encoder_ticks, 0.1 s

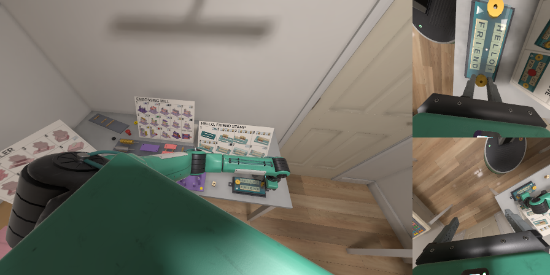R joints 47 77 -24 127 -83 114 -134, 406 -412 494, 0 0 -100, 0 100 0, 110. L joints 41 -2 -72 70 38 -88 -4, 509 -115 67, 0 0 -100, 93 35 0, 26. Torso joints 843. Base. Head 29 52. Camera 121 33 827, 54 30 -78, 48 -88 0
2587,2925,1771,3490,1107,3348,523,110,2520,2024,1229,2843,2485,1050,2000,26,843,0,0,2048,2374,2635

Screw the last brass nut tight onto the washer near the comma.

2587,2925,1772,3490,1107,3348,523,110,2520,2023,1228,2842,2485,1050,1999,0,843,0,0,2048,2374,2635
